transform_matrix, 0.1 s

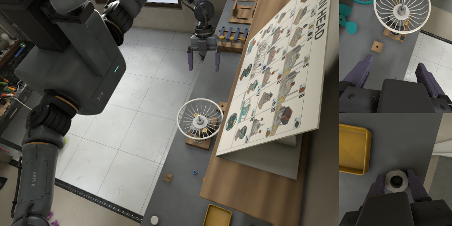R 560 -444 18, 24 9 -97, 35 -94 0, 51. L 413 191 215, 9 -49 -87, -98 -17 0, 94. Base. Camera 631 -364 907, -34 40 -85, 91 36 -20
right matrix: 0.906 0.346 0.242 0.560 0.334 -0.938 0.090 -0.444 0.259 -0.001 -0.966 0.018; gripper: 0.051
left matrix: 0.149 -0.985 0.089 0.413 -0.853 -0.174 -0.493 0.191 0.501 -0.003 -0.865 0.215; gripper: 0.094
base: 0.000 0.000 0.000

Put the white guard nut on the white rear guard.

right matrix: 0.906 0.346 0.242 0.560 0.334 -0.938 0.090 -0.444 0.258 -0.001 -0.966 0.018; gripper: 0.037
left matrix: 0.149 -0.985 0.089 0.413 -0.853 -0.174 -0.493 0.190 0.501 -0.003 -0.865 0.215
